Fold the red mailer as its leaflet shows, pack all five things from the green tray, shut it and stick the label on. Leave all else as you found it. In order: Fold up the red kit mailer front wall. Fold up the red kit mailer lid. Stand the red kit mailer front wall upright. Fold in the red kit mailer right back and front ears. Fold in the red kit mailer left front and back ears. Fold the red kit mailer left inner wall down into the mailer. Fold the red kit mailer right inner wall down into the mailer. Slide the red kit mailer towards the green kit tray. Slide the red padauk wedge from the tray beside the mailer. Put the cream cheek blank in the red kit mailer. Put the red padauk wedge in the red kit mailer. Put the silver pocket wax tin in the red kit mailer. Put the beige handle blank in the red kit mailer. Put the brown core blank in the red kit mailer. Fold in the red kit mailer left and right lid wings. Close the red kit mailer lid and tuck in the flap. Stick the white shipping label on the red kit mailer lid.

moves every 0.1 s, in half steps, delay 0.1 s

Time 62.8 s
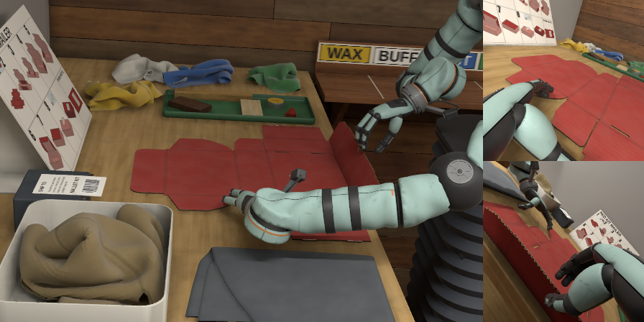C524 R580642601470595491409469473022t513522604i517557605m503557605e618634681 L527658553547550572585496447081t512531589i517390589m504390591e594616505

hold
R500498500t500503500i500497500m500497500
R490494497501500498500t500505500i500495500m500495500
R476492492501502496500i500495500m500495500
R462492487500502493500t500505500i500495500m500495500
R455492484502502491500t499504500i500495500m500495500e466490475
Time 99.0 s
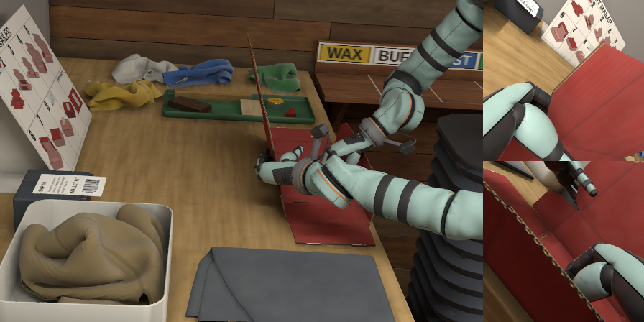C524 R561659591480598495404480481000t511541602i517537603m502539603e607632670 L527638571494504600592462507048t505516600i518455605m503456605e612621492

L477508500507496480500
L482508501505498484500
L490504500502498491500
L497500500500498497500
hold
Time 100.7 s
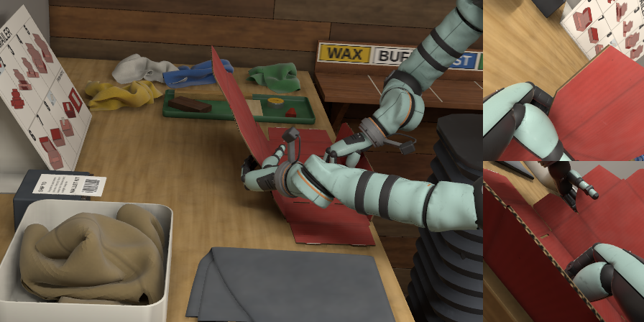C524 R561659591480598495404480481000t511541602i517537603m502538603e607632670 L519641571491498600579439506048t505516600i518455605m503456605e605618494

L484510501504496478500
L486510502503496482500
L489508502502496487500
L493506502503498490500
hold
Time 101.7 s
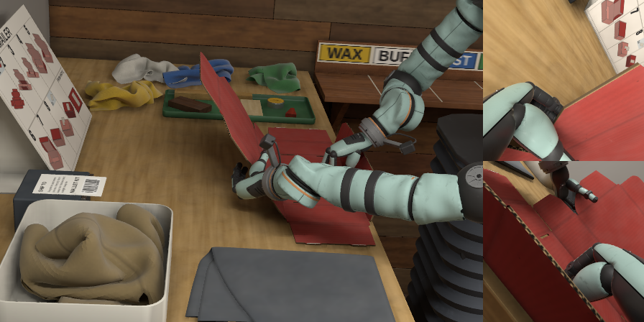C524 R561659591480598495404480481000t511541602i517537603m502538603e607632670 L514645571486495599564424505048t505516600i518455605m503456605e600616496

R495476514
R493444520500498500500e487488510
R494424528500494500500
R491436548501488498500 L506496502
R490458567503482500500
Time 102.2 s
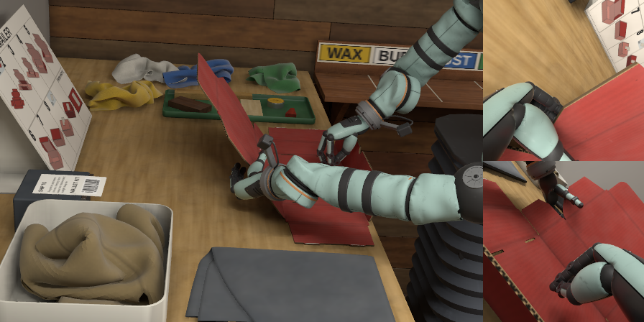C524 R559651595481598495404481479000t511541602i517537604m502539604e606630673 L514645571486495599564423505048t505516600i518455605m503456605e600616496

R487478580503476500500e492442604
R488488586501474498500
R487492588502474497500
R487494588502474497500m502493496
R487494588501474498500
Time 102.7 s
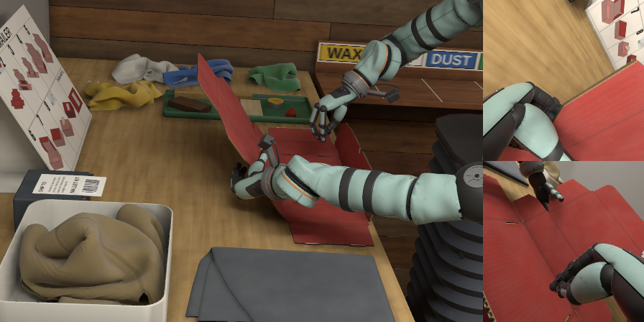C524 R555643617484598493411483458000t511541602i517537604m502539604e606615699 L514645571486495599564424505048t505516600i518455605m503456605e600616496

R488494586501474498500
R487496588502474497500
R487498588501474496500
R487496588501476496500
R486496585502476497500
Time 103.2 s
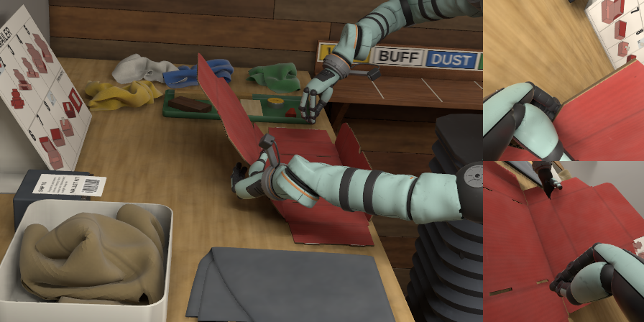C524 R551642641488599491424486437000t511541602i517537604m504539604e614591719 L514645571486495599564424505048t505516600i518455605m503456605e600616496

R488508579501476498500
R488524569501478498500
R489550544501486498500
R494568518500492500500
R499560502
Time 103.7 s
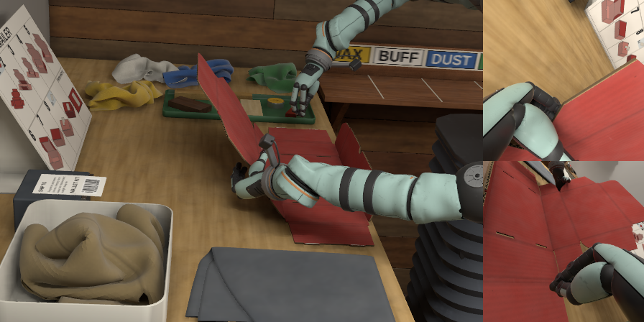C524 R547648660492599490437487423000t511541602i517537604m504539604e617579723 L514645571486495599564424505048t505516600i518455605m503456605e600616496

R501540498
R503522500
R504512498
R502508497
R502510497
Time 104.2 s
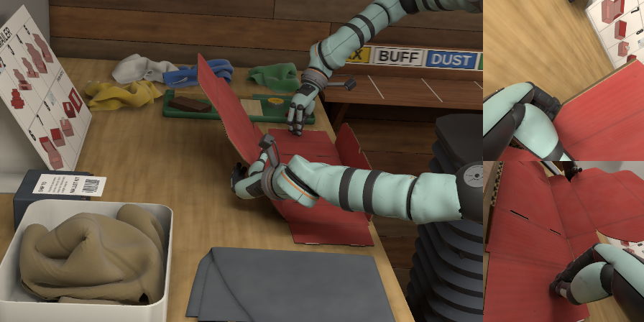C524 R547659661492599490438487422000t511541602i517537604m504539604e616586721 L514645571486495599564424505048t505516600i518455605m503456605e600616496

R502514497
R504516498
R503516500501500498500
hold
hold
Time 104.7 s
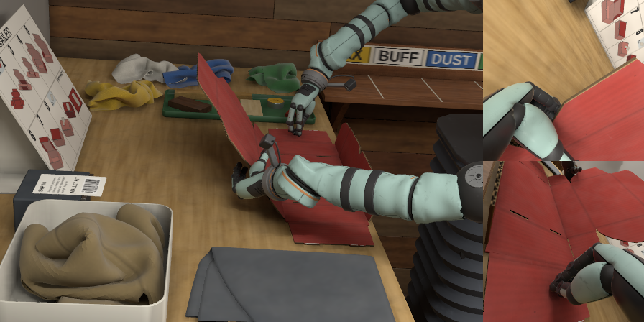C524 R547659660491599490438487422000t511541602i517537603m504539603e616587721 L514645571486495599564424505048t505516600i518455605m503456605e600616496

L501496498498500509500
L504492495497502518500
L511486496494504525500
L517480498493506530500
L520480500493508532500
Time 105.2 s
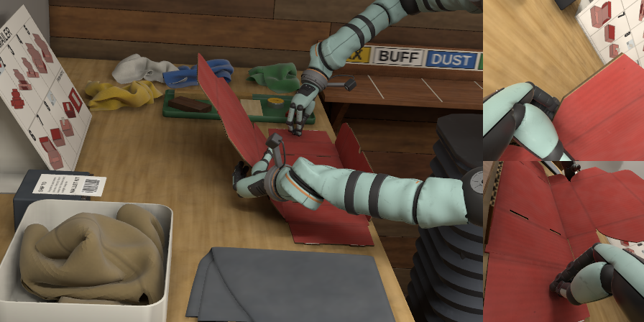C524 R547659660492599490438487422000t511541602i517537603m504539603e616587721 L516643570488496599573432506048t505516600i518455605m503456605e603618496

L523480500492508534500
L526482499490506533500
L529484502490506533500
L529486502490506533500
L528488503490504533500
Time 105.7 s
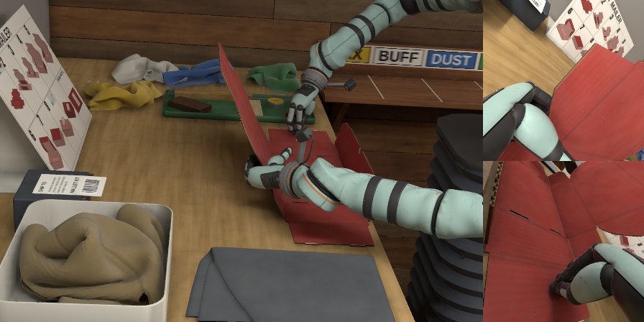C524 R547659660492599490438487422000t511541602i517537603m504539603e615587721 L522640570494502600589456506048t505516600i518455605m503456605e611623495

L528490503490504533500
L529490502490504533500
L529492502490506533500
L529494502492508531500
L526496502492516527500
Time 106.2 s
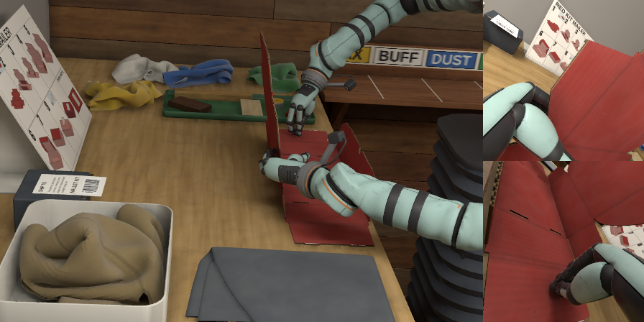C524 R547659660492599490438487422000t511541602i517537603m504539603e615587721 L529638570497510599599486505048t505516600i518455605m503456605e621630498

L522498501494522525500
L522500501495524524500
L523500500495526524500
L520500500494526525500
L520502500494524525500
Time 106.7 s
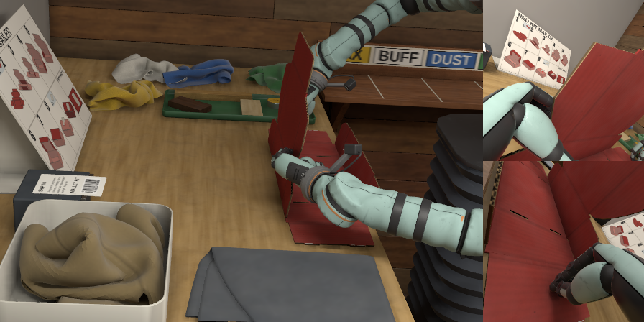C524 R547659660492599490438487422000t511541602i517537603m504539603e615587721 L537638570510518598599512488048t505516600i518455605m503455606e623633502

L519504502490526523500
L516504502490526520500
L514504501490526520500
L514504501490528520500
L514504501490528520500
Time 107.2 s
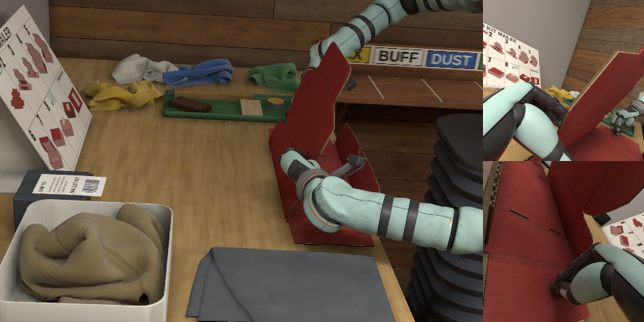C524 R547659660492599490438487422000t511541602i517537603m504539603e615587721 L543640570530531590586532461048t505516600i518455606m503455606e618632504

L514504501487526520500
L516506502487526520500
L515506504486524519500
L512504504488518516500
L508502503493512510500
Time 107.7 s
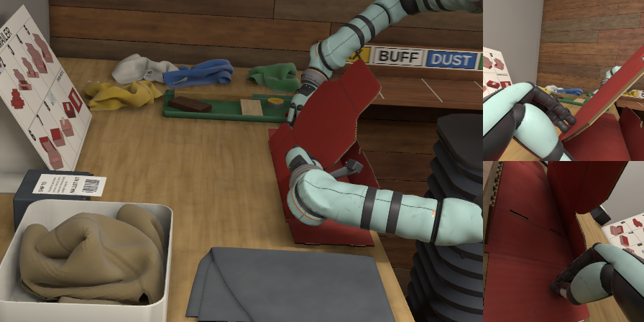C524 R547659660492599490438487422000t511541602i517537603m504539603e615587721 L547643569543547577566541438048t505516600i518455605m503455606e611628503

L503500502496506505500
hold
hold
L503502502495506504500
L506504502490512510500
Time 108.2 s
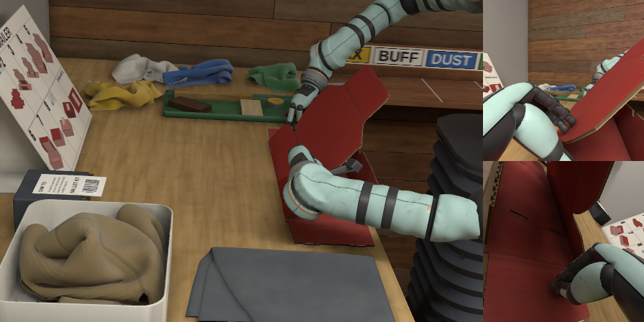C524 R547659660492599490438487422000t511541602i517537603m504539603e615587721 L548643569545552573561542433048t505516600i518455605m503455606e610627503

L509506502486518515500
L511508506486520519500
L512510507483520520500
L512510507482518521500
L512512507483514522500
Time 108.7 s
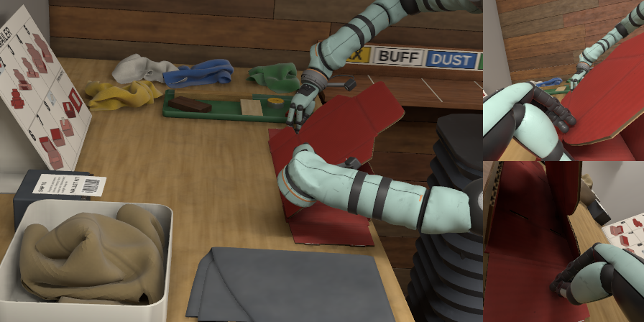C524 R547659660492599490438487422000t511541602i517537603m504539603e615587721 L551646570546567558543541419048t505516600i518455605m503455605e606625503

L514516505484512521500
L516520505484512521500
L516524505483510520500
L516528505482510517500
L516532505482510514500
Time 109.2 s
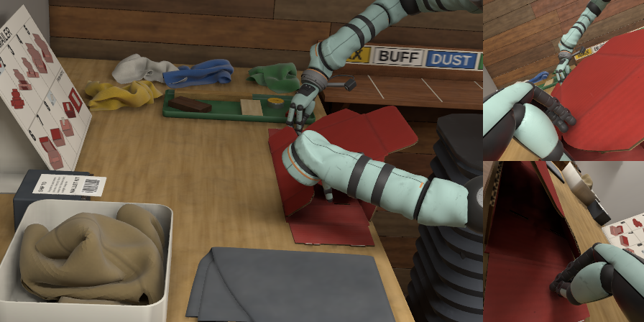C524 R547659660492599490438487422000t511541602i517537603m504539603e615587721 L552648570535583543525536410048t505516600i518456605m504456603e605624502

L516534505482508514500
L516538505482508514500m500500503
L515542504484506508500
L513542502486504505500
hold
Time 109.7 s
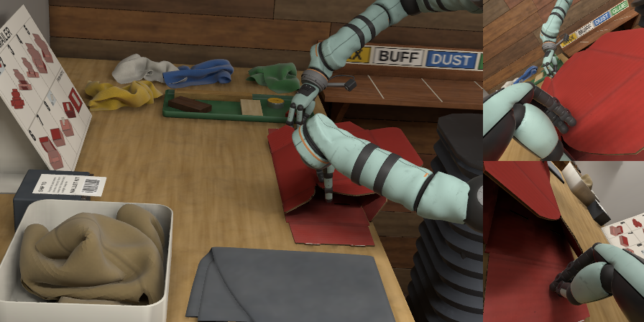C524 R547659660491599490438487422000t511541602i517537603m504539603e615587721 L554650571524593529514526404046t505516600i518457605m504458602e605623501

hold
hold
hold
hold
hold
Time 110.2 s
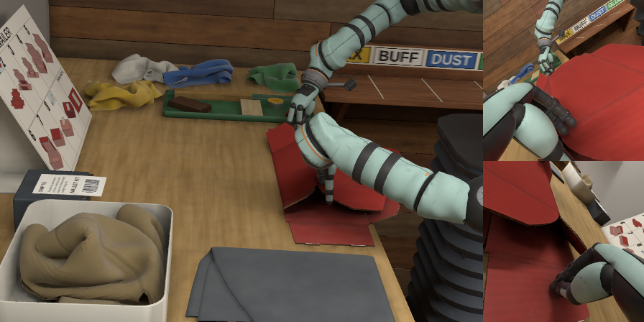C524 R547659660491599490438487422000t511541602i517537603m504539603e615587721 L554651571522594526513523404044t505516600i518458604m504460601e606623501

hold
hold
hold
hold
hold
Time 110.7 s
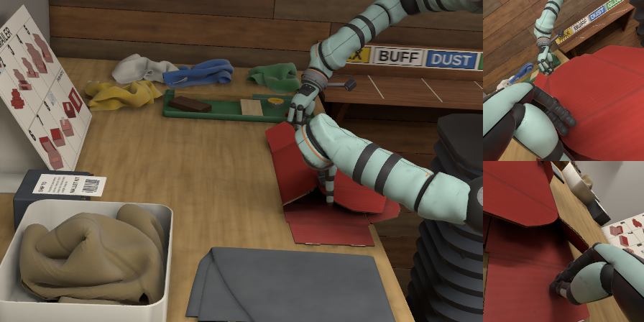C524 R547659660491599490438487422000t511541602i517537603m504539603e615587721 L555652571523594526513523404044t505516600i518457605m504461601e606623501

hold
hold
hold
hold
hold
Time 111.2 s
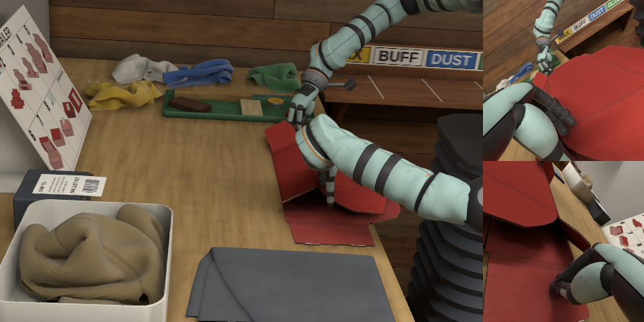C524 R547659660491599490438487422000t511541602i517537603m504539603e615587721 L555652571523594525513523403044t505516600i518457605m504461601e606624501

hold
L501520498500500497500
hold
hold
hold
